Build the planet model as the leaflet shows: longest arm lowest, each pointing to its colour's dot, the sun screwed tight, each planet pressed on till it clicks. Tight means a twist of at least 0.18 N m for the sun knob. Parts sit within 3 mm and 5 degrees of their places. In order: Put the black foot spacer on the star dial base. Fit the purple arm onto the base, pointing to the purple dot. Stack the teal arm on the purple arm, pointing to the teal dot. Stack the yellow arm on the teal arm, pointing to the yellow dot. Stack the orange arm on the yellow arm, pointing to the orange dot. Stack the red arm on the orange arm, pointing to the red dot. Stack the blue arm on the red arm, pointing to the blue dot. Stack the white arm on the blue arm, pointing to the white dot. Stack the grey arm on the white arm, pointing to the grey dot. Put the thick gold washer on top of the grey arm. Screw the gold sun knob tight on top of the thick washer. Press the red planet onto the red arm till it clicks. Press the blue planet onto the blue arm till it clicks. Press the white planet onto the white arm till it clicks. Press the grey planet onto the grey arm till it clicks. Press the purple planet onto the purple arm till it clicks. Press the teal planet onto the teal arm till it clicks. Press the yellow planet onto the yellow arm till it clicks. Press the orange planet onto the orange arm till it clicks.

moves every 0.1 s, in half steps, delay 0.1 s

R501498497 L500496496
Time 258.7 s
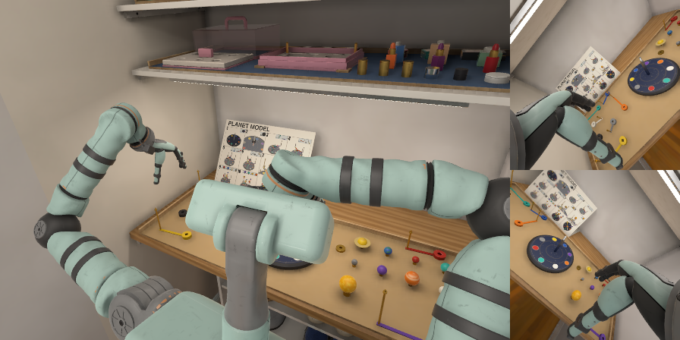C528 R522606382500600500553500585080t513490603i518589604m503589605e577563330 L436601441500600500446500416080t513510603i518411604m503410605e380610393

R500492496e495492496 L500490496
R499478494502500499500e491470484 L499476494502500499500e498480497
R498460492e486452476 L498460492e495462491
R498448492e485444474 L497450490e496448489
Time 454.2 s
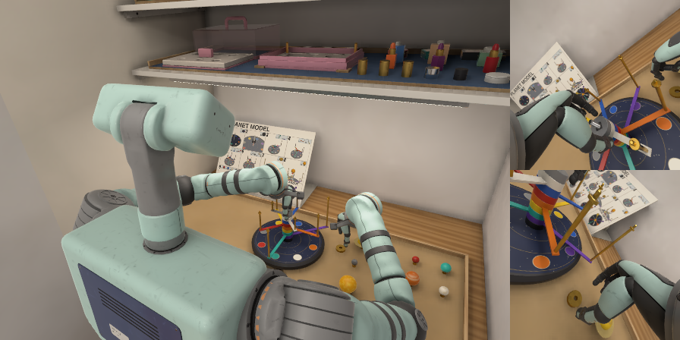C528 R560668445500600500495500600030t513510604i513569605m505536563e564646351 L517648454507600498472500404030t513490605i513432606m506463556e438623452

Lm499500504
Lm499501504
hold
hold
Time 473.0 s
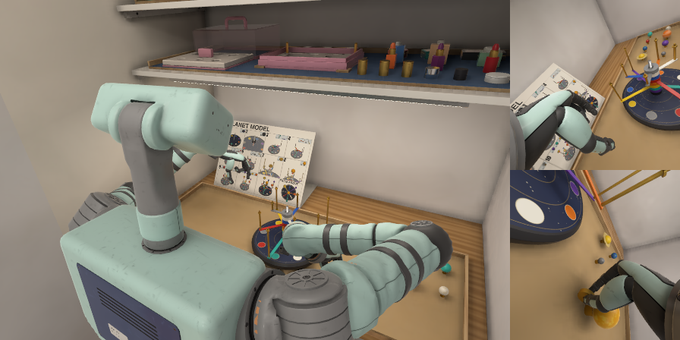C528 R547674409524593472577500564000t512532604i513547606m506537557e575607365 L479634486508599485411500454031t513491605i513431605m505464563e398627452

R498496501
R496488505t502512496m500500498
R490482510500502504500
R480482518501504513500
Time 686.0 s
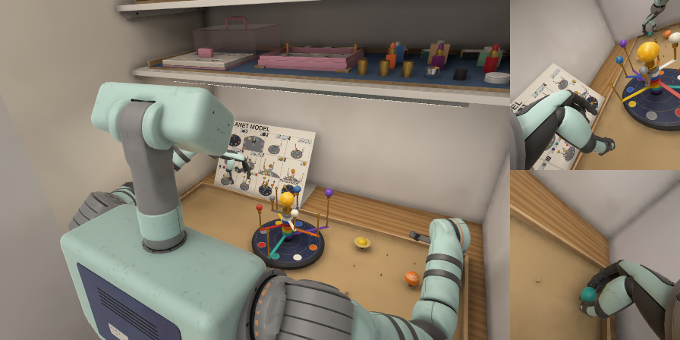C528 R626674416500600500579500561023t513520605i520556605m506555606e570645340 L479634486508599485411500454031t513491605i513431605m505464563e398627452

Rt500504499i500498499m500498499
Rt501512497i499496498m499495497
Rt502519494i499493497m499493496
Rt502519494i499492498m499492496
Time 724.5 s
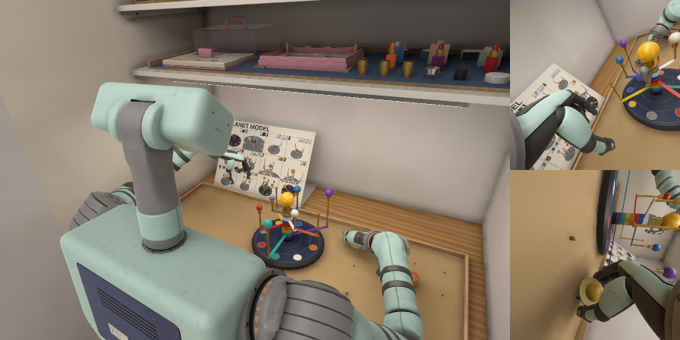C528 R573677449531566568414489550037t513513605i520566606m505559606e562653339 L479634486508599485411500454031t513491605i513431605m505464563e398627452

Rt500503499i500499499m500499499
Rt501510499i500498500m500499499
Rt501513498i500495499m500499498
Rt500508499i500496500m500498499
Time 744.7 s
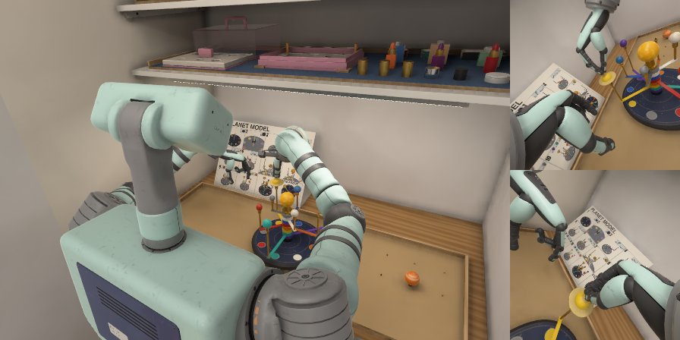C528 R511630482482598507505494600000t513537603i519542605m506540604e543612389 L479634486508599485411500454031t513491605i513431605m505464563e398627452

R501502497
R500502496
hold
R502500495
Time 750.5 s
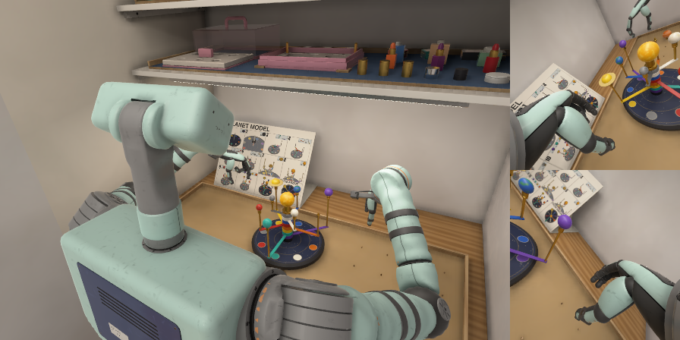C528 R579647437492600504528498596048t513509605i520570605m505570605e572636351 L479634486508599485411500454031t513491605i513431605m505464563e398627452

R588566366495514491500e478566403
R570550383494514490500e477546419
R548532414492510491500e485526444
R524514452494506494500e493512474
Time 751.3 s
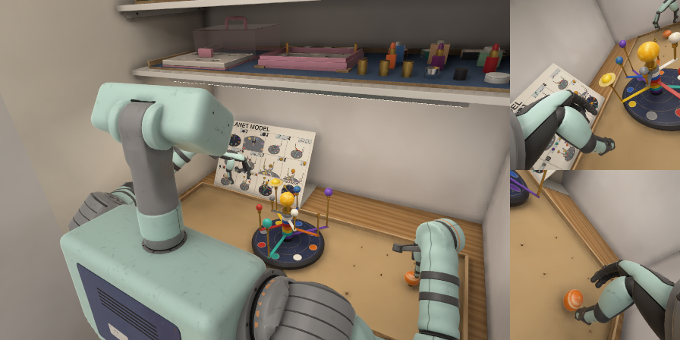C528 R599662407500600501538499592048t513509605i520570605m505570605e567653325 L479634486508599485411500454031t513491605i513431605m505464563e398627452

hold
hold
R497498499
R496498500
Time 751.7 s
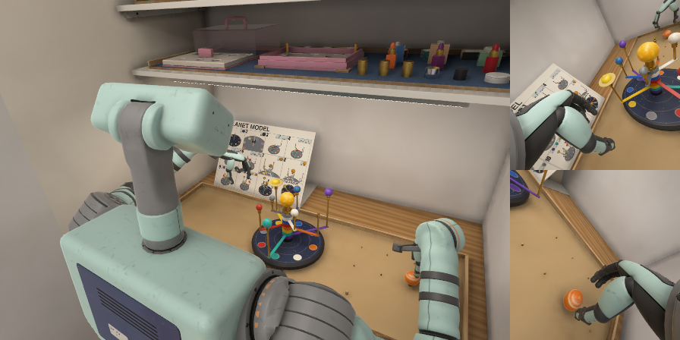C528 R599662406500600501538499592048t513509605i520570605m505570605e567653325 L479634486508599485411500454031t513491605i513431605m505464563e398627452

hold
hold
R499502498
R497512499
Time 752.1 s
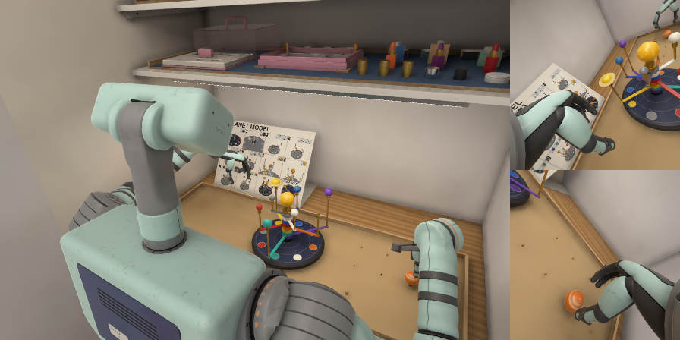C528 R599662407500600501538499592048t513509605i520570605m505570605e567653325 L479634486508599485411500454031t513491605i513431605m505464563e398627452

R496526500
R497534499
R497534499
R499528498
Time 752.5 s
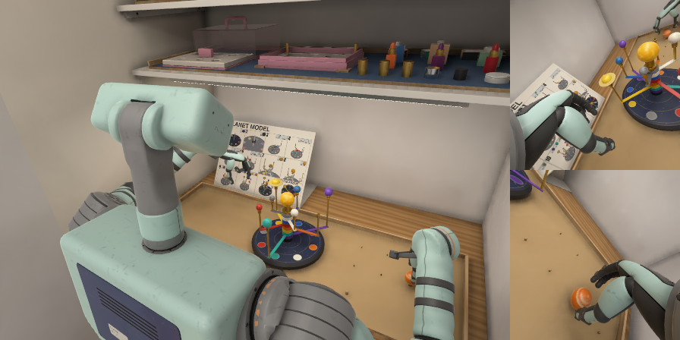C528 R598668407500600501538499592048t513509605i520570605m505570605e564655324 L479634486508599485411500454031t513491605i513431605m505464563e398627452

R499518498
R499510498
R499504498
hold
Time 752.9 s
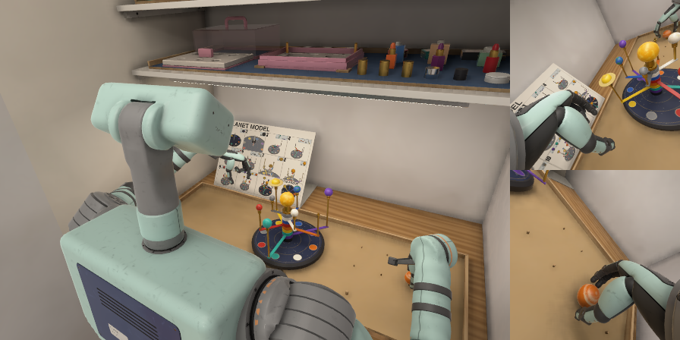C528 R598673407500600501538499592048t513509605i520570605m505570605e563656323 L479634486508599485411500454031t513491605i513431605m505464563e398627452

hold
Rt500504500i500497500m500497500
Rt500506500i500495500m500495500
hold
Rt500505500i500495500m500495500
Rt500504500i500495500m500495500
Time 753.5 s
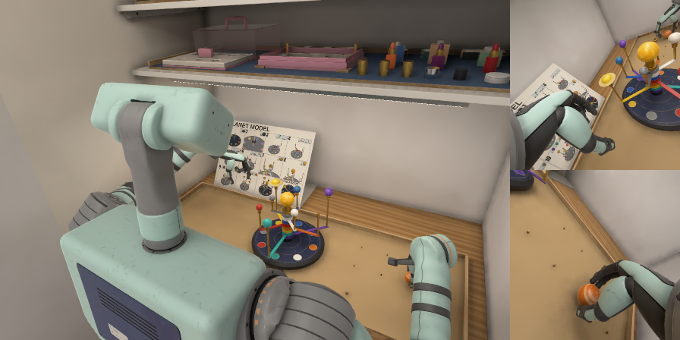C528 R598673407500600501538499592040t513513605i520566605m505566605e563656323 L479634486508599485411500454031t513491605i513431605m505464563e398627452

Rt500504500i500495500m500495500
Rt499504500i500495500m500495500
Rt500501500i501500500m500499500
Rt500508498i500497499m500497499
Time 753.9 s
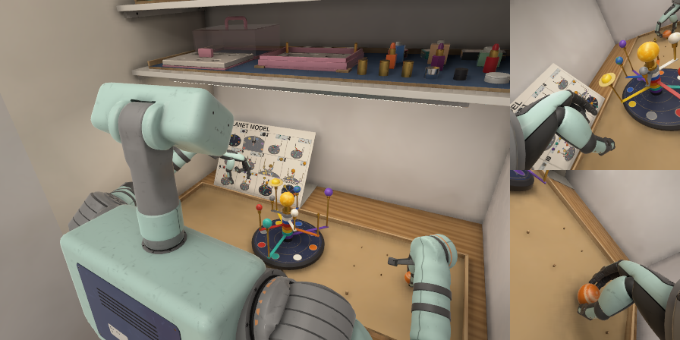C528 R598673407500600501538499592033t513516605i520562605m505561605e563656323 L479634486508599485411500454031t513491605i513431605m505464563e398627452

Rt501516496i499494499m500494498
Rt502520495i499491498m500491497
hold
Rt502519495i499489498m500490497
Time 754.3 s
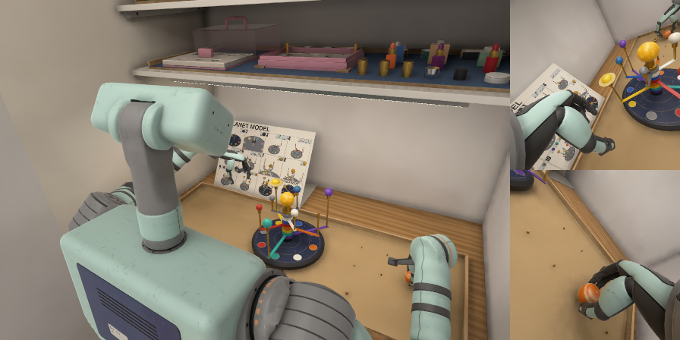C528 R598673407500600501538499592030t513518604i520562605m505561605e563656323 L479634486508599485411500454031t513491605i513431605m505464563e398627452

hold
hold
Ri499490498
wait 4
R498484497
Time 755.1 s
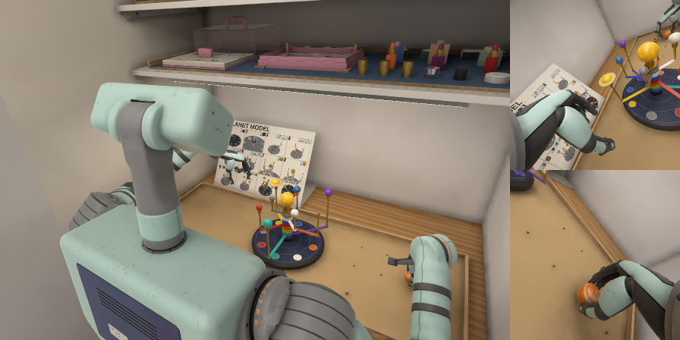C528 R598673407500600501538499592030t513518604i520561605m505560605e563656323 L479634486508599485411500454031t513491605i513431605m505464563e398627452

R496470497
R490446503500498500500
R483426510500496500500
R467428519500494500500e518478536
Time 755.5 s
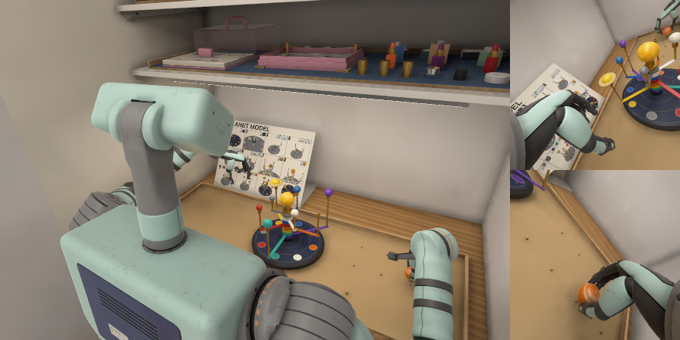C528 R597666407500600501538499593029t513518604i520561605m505560605e565654324 L479634486508599485411500454031t513491605i513431605m505464563e398627452

R453436526500490500500
R442444532500488500500
R437450535498488501500
R434456534498488501500
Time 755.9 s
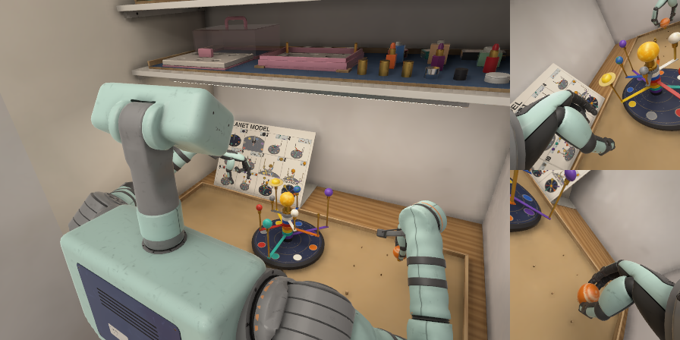C528 R588653413501600501531499595029t513518604i520561605m505560605e568650331 L479634486508599485411500454031t513491605i513431605m505464563e398627452

R434460534501488502500e499486547
R434460534501488502500e495486549
R433460535501488502500e496482550
R433462535500486500500e496478550
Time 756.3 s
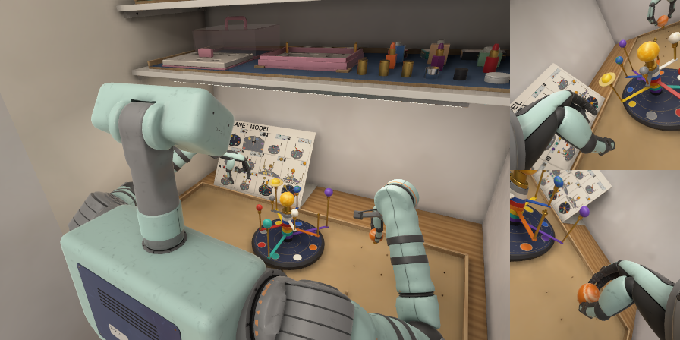C528 R573644421500600500522500597029t513518604i520561605m505560605e569646341 L479634486508599485411500454031t513491605i513431605m505464563e398627452

R433462535500486500500e494476551
R434458534501488502500e491474553
R433460535501486502500
R431464536500486500500
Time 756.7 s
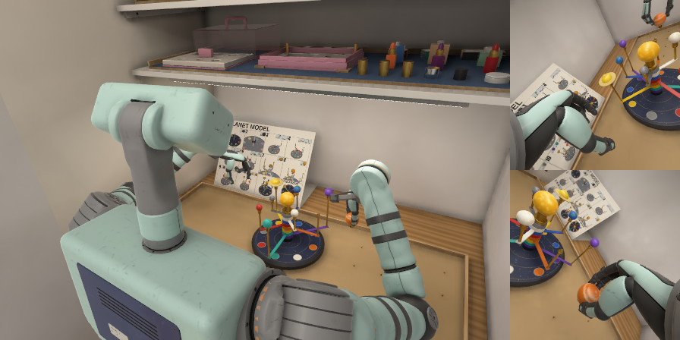C528 R559636430500600500513500599029t513518604i520561605m505560605e568640353 L479634486508599485411500454031t513491605i513431605m505464563e398627452

R433470535500490500500
R441480533501494502500e473486545
R451492527503496501500e471498534
R469502515e478504519
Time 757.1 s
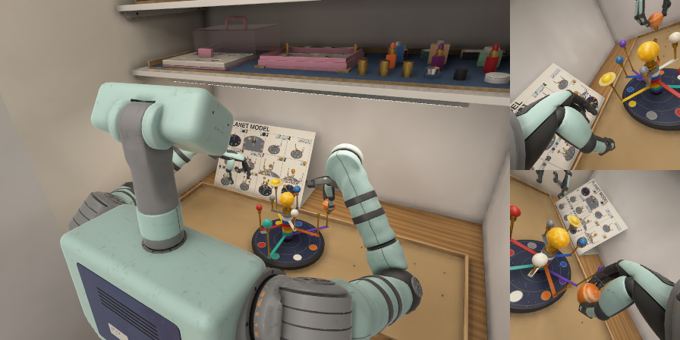C528 R544630438500600500505500600029t513518604i520561605m505560605e564635364 L479634486508599485411500454031t513491605i513431605m505464563e398627452

R484508504
R495504498
hold
hold
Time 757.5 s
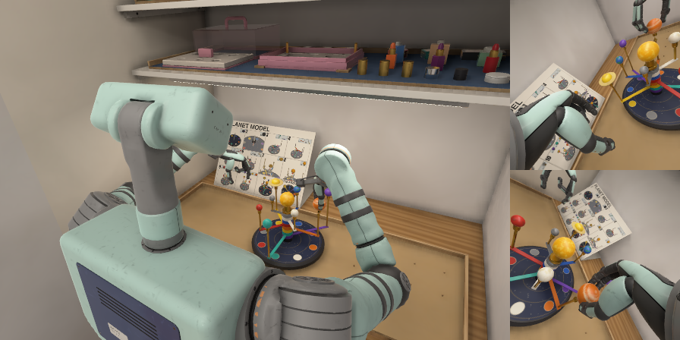C528 R539632441500600500504500600029t513518604i520561605m505560605e561636366 L479634486508599485411500454031t513491605i513431605m505464563e398627452

hold
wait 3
R503498496
hold
hold
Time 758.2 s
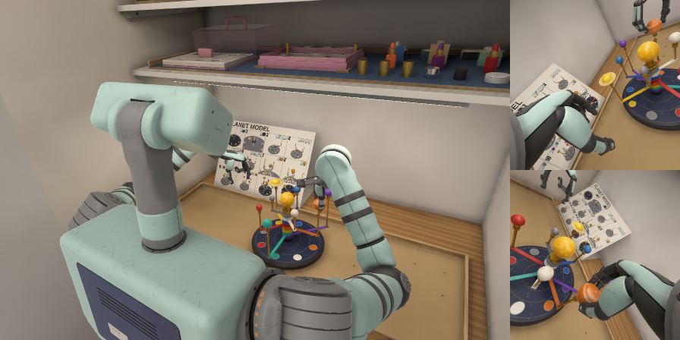C528 R540632441500600501504499600029t513518604i520561605m505560605e561636366 L479634486508599485411500454031t513491605i513431605m505464563e398627452

Rt503518495i498490497
hold
hold
hold
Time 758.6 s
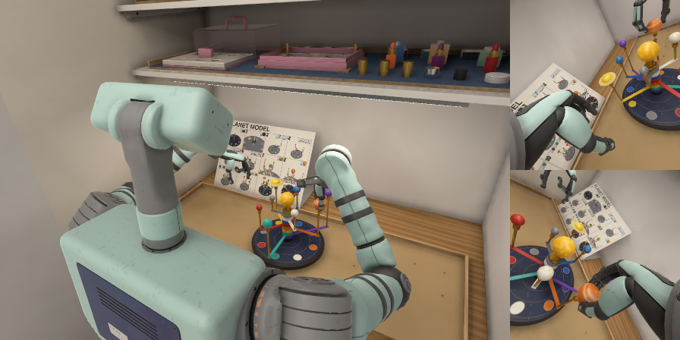C528 R540632441500600501504499600029t515518604i519561605m505559605e561636366 L479634486508599485411500454031t513491605i513431605m505464563e398627452

R499498498
R497500499501500502500
R496500497
Rt500518495
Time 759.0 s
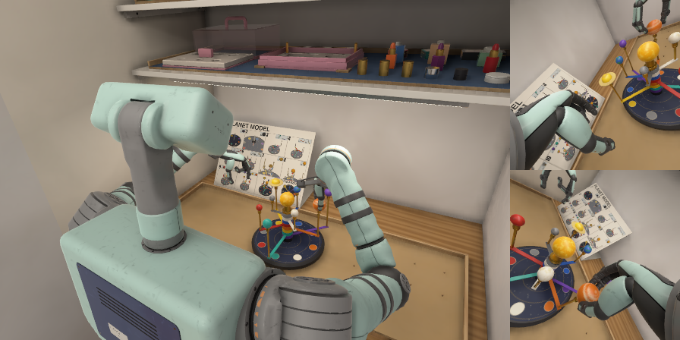C528 R539632441500600501504499600029t515518604i519561605m505559605e560636366 L479634486508599485411500454031t513491605i513431605m505464563e398627452

hold
R499496498
hold
hold
hold
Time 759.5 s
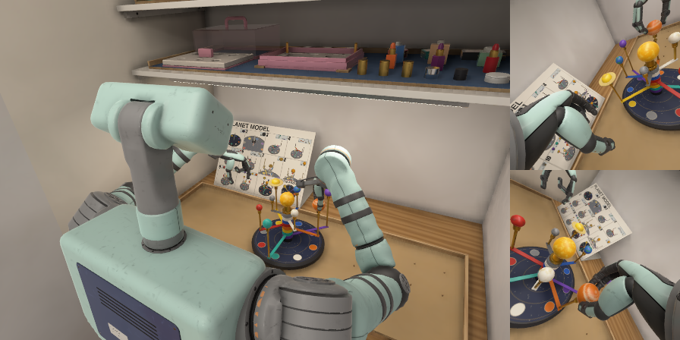C528 R539632441500600501504499600029t515518604i519561605m505559605e560636366 L479634486508599485411500454031t513491605i513431605m505464563e398627452

hold
R501498497503500501500
hold
Rt499518495
R501498497
R499500498
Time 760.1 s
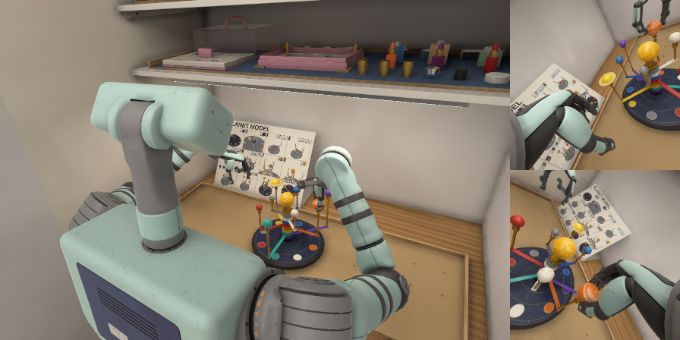C528 R539632442499600502504498600029t514518604i519561605m505559605e560637366 L479634486508599485411500454031t513491605i513431605m505464563e398627452

R498500497
R500500496
R501500497
R501500497
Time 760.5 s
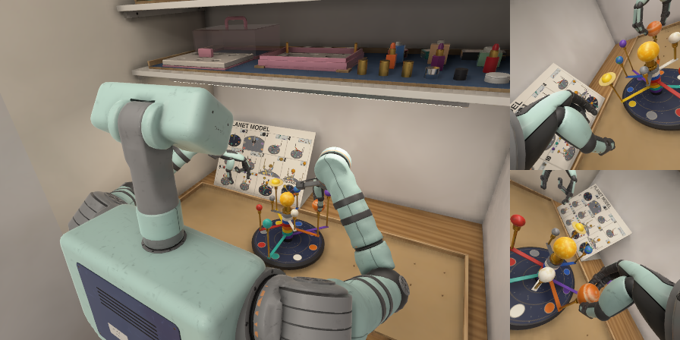C528 R539633442499600502504498600029t513518604i519560605m505559605e560637365 L479634486508599485411500454031t513491605i513431605m505464563e398627452

R500500496
R500500496
R501502497
hold
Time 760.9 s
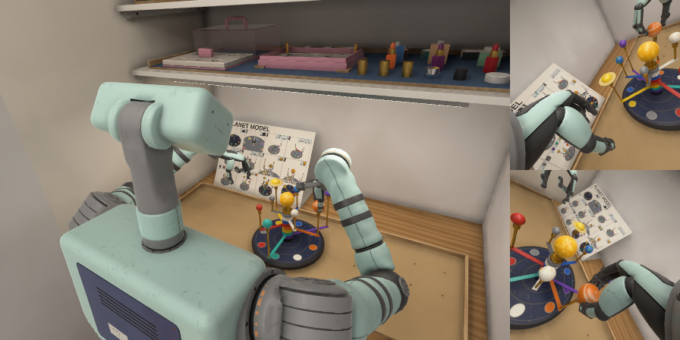C528 R539634441499600502504498600029t513518604i519560605m505559605e560638365 L479634486508599485411500454031t513491605i513431605m505464563e398627452

R498500497
R498500497
R501500497
hold
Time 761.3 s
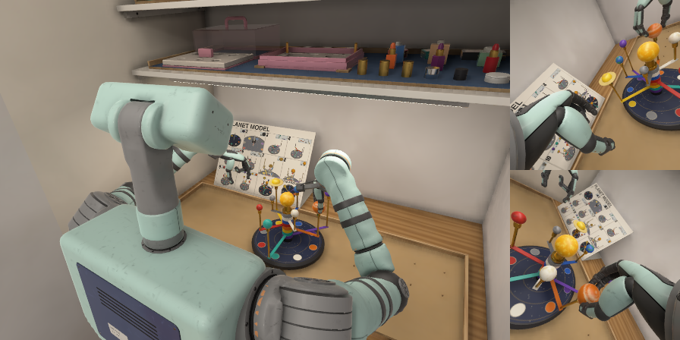C528 R539634441499600502504498600029t513518604i519560605m505559605e560638365 L479634486508599485411500454031t513491605i513431605m505464563e398627452

hold
hold
hold
hold
